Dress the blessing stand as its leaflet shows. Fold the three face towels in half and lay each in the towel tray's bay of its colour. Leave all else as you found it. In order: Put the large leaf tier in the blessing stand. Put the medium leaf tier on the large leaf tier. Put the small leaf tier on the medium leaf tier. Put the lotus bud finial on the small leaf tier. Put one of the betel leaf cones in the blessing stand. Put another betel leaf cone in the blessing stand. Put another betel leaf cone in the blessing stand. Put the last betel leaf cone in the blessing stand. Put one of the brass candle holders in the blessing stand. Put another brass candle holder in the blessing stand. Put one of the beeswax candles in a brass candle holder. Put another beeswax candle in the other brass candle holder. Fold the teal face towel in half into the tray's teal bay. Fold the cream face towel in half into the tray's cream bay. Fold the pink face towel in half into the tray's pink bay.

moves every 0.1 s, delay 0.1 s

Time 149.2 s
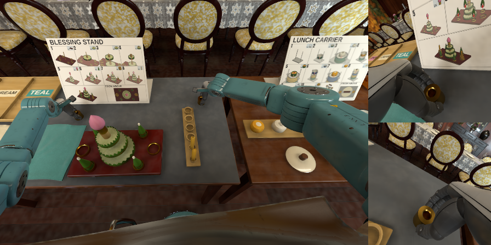C555 R521645388479598502512500599038t515521624i521576625m504572625e568570309 L370645364517597518572500430037t515479625i521426625m504428625e400584270 E492555

Rt500499500m500499500 Lt500499500m500499500
Rt500506499i500495500m500497499 Lt500495499i500505500m500501500
Rt501513497i500490499m500494499 Lt501488497i500509498m500504498
Rt501519495i500488498m500493498 Lt501483496i500512498m500507498
Rt501515496i500492498 Lt501487497i500508498m500506498
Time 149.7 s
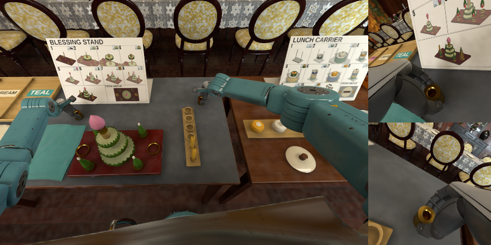C555 R521645388479598502512500599034t516523624i521573625m504571625e568570309 L370645364517597518572500430034t515477624i521428625m504428625e400584270 E492555

Rt500513497 Lm500506499
hold
Ri499493499
hold
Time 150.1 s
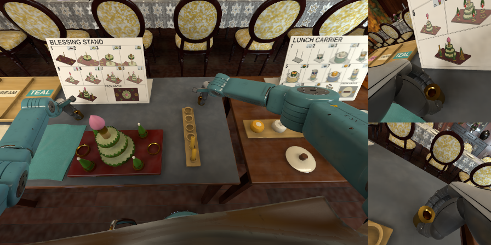C555 R521645388479598502512500599033t515524624i521572625m504571625e568570309 L370646364517597518572500430032t516476624i521428625m504429625e400584270 E492555

R500498500 L501499500
R500493500 L501494499
R500485499 L500488499
R499475498 L500481499
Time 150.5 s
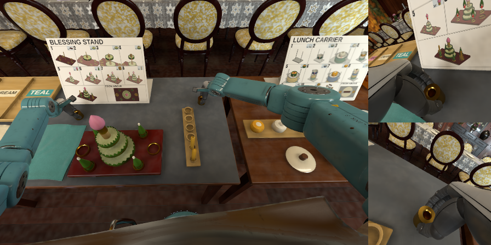C555 R521644388479598502512500599033t515524624i521573625m504571625e569569309 L370645364518597518572500430032t516476624i521428625m504429625e399584269 E492555

R498467498 L501476498
R496463494t501515497i500491498m501493498 L502472496t500485496i499509498
R492465489t501517496i500490498m501492498 L502471493t501483496i499510498m501507498
R484475481500497500500t501519496i500489498 L504477489500503500500t501481495i499512498
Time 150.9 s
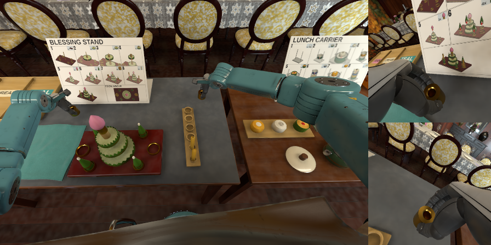C555 R520632387479598503512500599033t515524624i521573625m504571625e575563310 L371635363517597518572500430032t516476624i521428625m504429625e396585266 E492555

R477486474500494500500t501519495 L505484485500507500500
R474493470499493500500 L506491481499510500500
R473496470499494500500m500491497 L507495479499512500500e484501476
R473497469500494500500 L508497477500513500500
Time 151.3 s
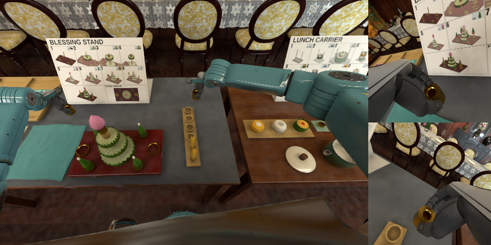C555 R511624377479598501506500600032t515524624i522572625m504571625e579561310 L373628357518597516565500424032t515476624i521429625m504429625e391586259 E492555

R473498469500494500500 L509498475500513499500
R473498469500494500500 L509498475500512499500
R473498468499494500500 L509498475499512500500
R474498468499494500500 L509498476500513500500
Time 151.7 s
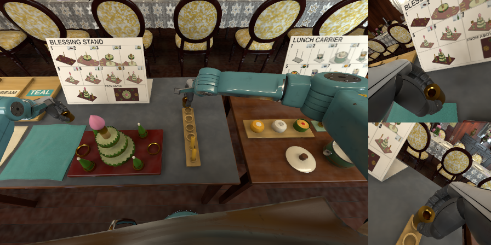C555 R500623364479598500497499600032t515524624i522572625m504571625e577562310 L376627347521597512551500414032t515476624i521429625m504429625e385587247 E492555

R475499468500494500500 L509499477500513499500
R475501467500494500500 L510499478499512499500
R476501467500493500500 L511499478499512500500
R476502467499493500500 L514500476500512500500
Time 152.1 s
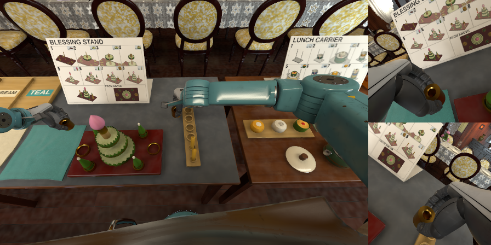C555 R489623350479598498489500599032t515524624i522572625m504571625e573564310 L381626337523597508534500406032t515476624i521429625m504429625e381585237 E492555

R478503466499494500500 L516500474500511500500
R478503465500494500500 L517500475500512499500
R478503466500493500500 L517501476500512499500
R478505467500492500500 L516502480500512500500
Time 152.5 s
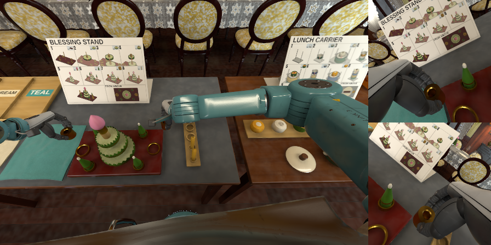C555 R479624335480598496479500598032t515524624i522572625m504571625e567567310 L387626326523597504517500401032t515476624i521429625m504429625e377582228 E492555

R478507468500492500500 L514505484499511500500
R481513473500495500500 L513509487499507500500
R484517481 L512514490
R489517489 L509514494
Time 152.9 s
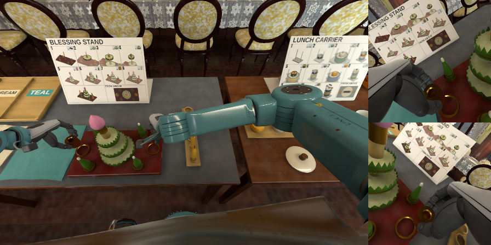C555 R470628322480598494469500595032t515524624i522572625m504571625e560571309 L393629319523597500502500400032t515476624i521429625m504429625e376580222 E492555

R494513494 L505510497500500499500
R498507498 L502505499
L501502500
hold
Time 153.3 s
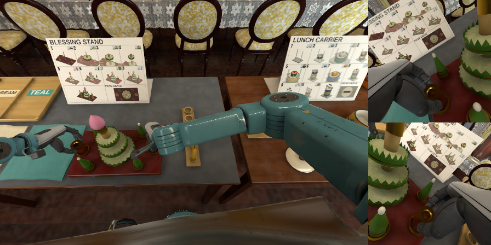C555 R467633319480598494469500595032t515524624i522572625m504571625e556574307 L396633317524597500502500400032t515476624i521429625m504429625e377582221 E492555

R500499501
hold
L500500500
L500501499
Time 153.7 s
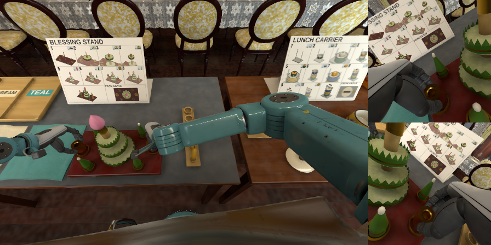C555 R467633319480598494469500595032t515524624i522572625m504571625e556574307 L396633317524597500502500400032t515476624i521429625m504429625e377582221 E492555

L499503499501500500500
L499505499
Rt502518495i498489497 L499505499
L500505500
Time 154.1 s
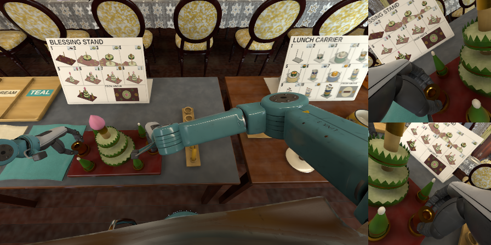C555 R467633319480598494469500595032t515524624i522572625m504571625e556574307 L396635317524597501502500400032t515476624i521429625m504429625e378583220 E492555

L500505500500500501500
L500505500
L500505500
L500506500t501482495i500511497m500508497
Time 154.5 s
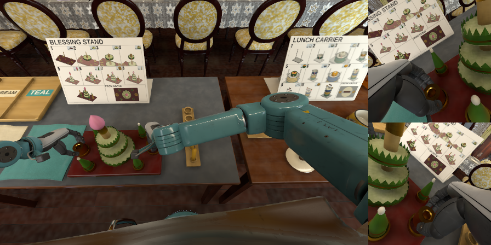C555 R467633319480598494469500595032t516524624i520572625m504570625e556574307 L396637317524597501502500400032t515476624i521429625m504429625e378584220 E492555

L500506500
L500505500
L500504500
L500504500
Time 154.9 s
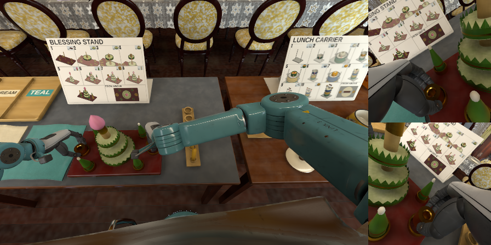C555 R467633319480598494469500595032t516524624i520572625m504570625e556574307 L396640317523597501502501400032t515476624i521429625m504430625e379585221 E492555

L500500500
hold
hold
Rt500518495i500489498m501492498
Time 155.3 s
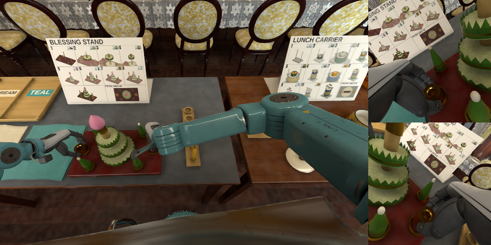C555 R467633319480598494469500595032t516524624i520572625m504570625e556574307 L396640317523597501502500400032t515477624i521429625m504430624e379585221 E492555

hold
hold
hold
R500500500
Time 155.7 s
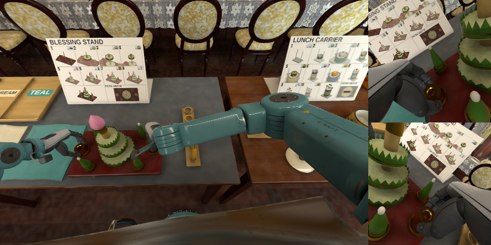C555 R467633319480598494469500595032t516524624i521572625m504571625e556574307 L396640317523597501502500400032t515476624i521429625m504430624e379585221 E492555

R500502500
R501504500501500501500
R501505500502500501500
R501505500
R500506500
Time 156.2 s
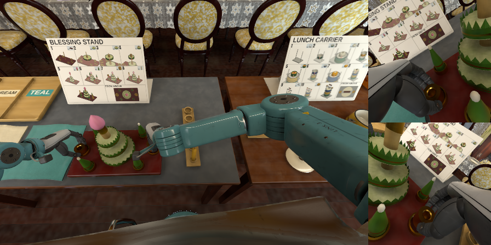C555 R467635319480598495469498595032t516524624i521572625m504571625e557575307 L396640317523597501502500400032t515476624i521429625m504430624e379585221 E492555

R500506500
R500505499
R500505499
R500506500
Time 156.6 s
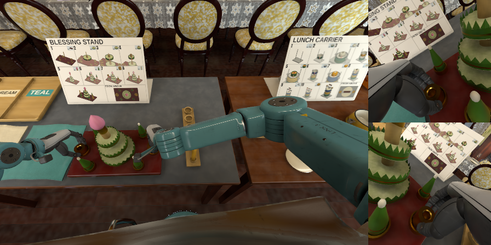C555 R467637319480598496469498595032t516524624i521572625m504571625e557576306 L396640317523597501502500400032t515476624i521429625m504430624e379585221 E492555

R500506501
R500505500
R500504500
R500500500 L500500500
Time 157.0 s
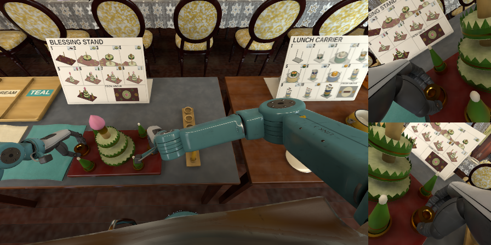C555 R467639319479598496469498595032t516524624i521572625m504570625e556577306 L396640317523597501502500400032t515476624i521429625m504430624e379585221 E492555

hold
R500500500
hold
hold
hold
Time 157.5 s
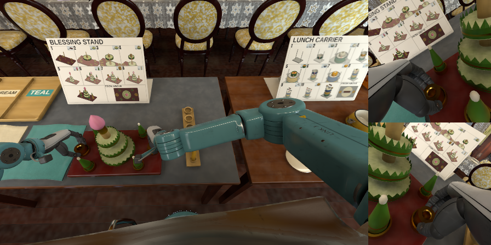C555 R467639319480598496469498595032t516524624i521572625m504570625e556577306 L396640317523597501502500400032t515476624i521429625m504430624e379585221 E492555

Rt500513497i500492498m501494498 Lt501487497i500507499m500505499
Rt500504500i500498500m500498500 Lt500496500i500502500m500501500
Rt500499500i500501500m500501500 Lt500501500i500499500m500499500
Rt500499500i500502500m500501500 Lt500501500i500499500m500499500
Rt500498500i500502500m500502500 Lt500502500i500498500m500498500
Rt500498500i500502500m500502500 Lt500502500i500498500m500498500
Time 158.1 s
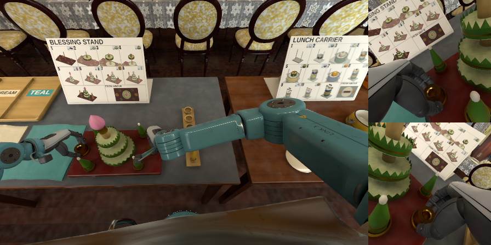C555 R467639319480598496469498595037t516522624i521574625m504572626e556577306 L396639317523597501502500400036t515479624i521427625m504428625e379585221 E492555

Rt500493500i500506500m500507500 Lt500507500i500494500m500494500
Rt500491500i500507500m500509500 Lt500508500i500493500m500492500
Ri500505500m500507500 Lm500493500
Li500497500
hold
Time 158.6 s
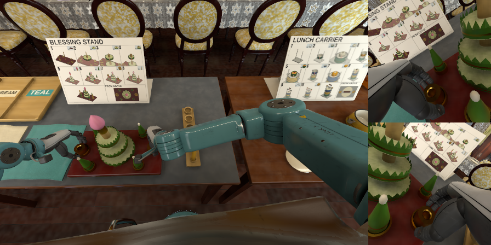C555 R467639319479598496469498595052t515514624i521581625m504581626e556577306 L396640317523597501502500400051t515486624i522420625m504420625e379585221 E492555

hold
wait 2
R500494500 L500494500
R500486500 L499486500
R501476500 L499476500
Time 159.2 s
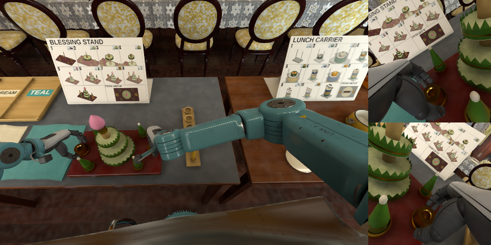C555 R467638319479598496469498595054t516512624i521581625m504582626e556577306 L396639317523597501502500400053t515487624i522419625m504419625e379584221 E492555

R501470500 L498470500
R501465500 L499465500
R502463500 L498463501
R506463500 L500463506
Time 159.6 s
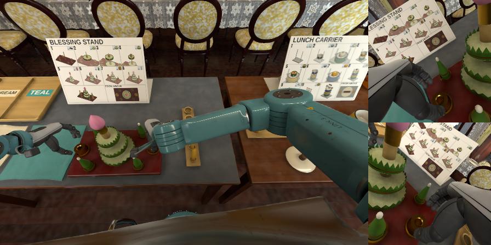C555 R468626319479598496469498595054t516512624i521581625m504582626e557571309 L395627317523597501502501400053t515487624i522419625m504419625e375579220 E492555

R511466501500498500500 L501465512500501500500
R522477502500494499500 L504471521500506501500
R532488502500491498500 L506478529500511502500
R537496502500489498500 L508484535500512502500
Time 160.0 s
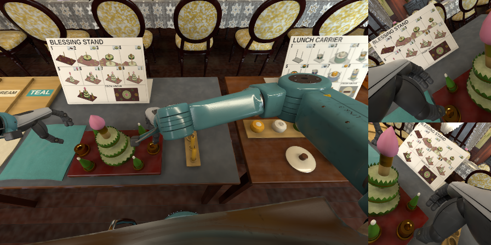C555 R473613319480598495466498594054t516512624i521581625m504582626e564563312 L396612322523597500499501400053t515487624i522419625m504419625e372575227 E492555

R538499503500489498500 L508488537500511502500
R538500503500490498500 L508490537500511502500
R538500503500490498500 L508490536501511502500
R538502503500489497500 L508490533501510502500
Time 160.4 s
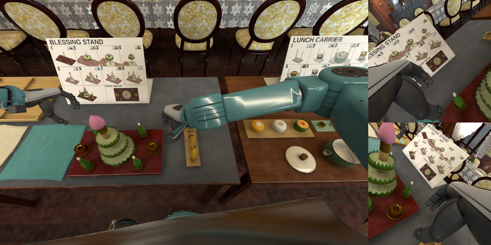C555 R489612320484598493452498588054t516512624i521581625m504582626e582558310 L399607337520598496482500402053t515487624i522419625m504419625e377576246 E492555

R537505503501489497500 L507491529501508502500
R529516502500492498500 L505493522501506501500
R519527501500496499500 L503496514500504501500
R509535500 L501499507500502501500
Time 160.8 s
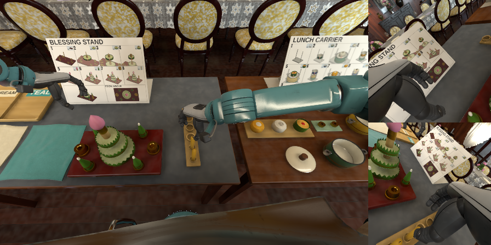C555 R504615321488599492439499580054t516512624i521581625m504582626e597554303 L401603349517598495469500405053t515487624i522419625m504419625e382574260 E492555

R503537500500499500500
R500535500 L500500500
R500531500
R500523499
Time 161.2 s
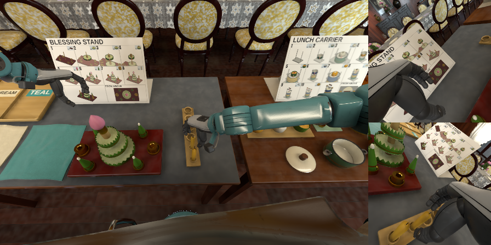C555 R506629321489599491438500578054t516512624i521581625m504582626e597562301 L402603351516599494467500405053t515487624i522419625m504419625e383574262 E492555

R500515500
R500507500
R500503500
hold
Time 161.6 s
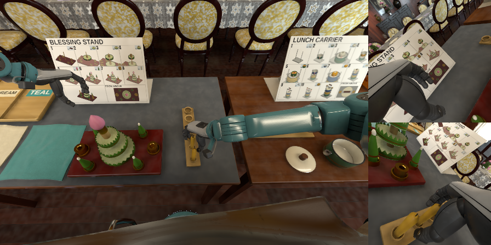C555 R506637321489599491438500578054t516512624i521581625m504582626e596566299 L402602351516599494468500405053t515487624i522419625m504419625e383574262 E492555

hold
hold
Rt500506500i500495500m500494500
hold
Ri500495500m500494500
